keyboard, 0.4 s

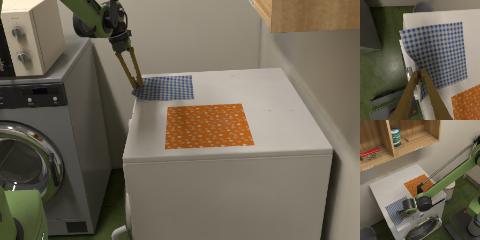R -179 530 1306, 26 97 0, 97 -26 0, 2. Camera 1414, -2 46 89, 100 5 0

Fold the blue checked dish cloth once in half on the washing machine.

> d9 r10 j1 x2
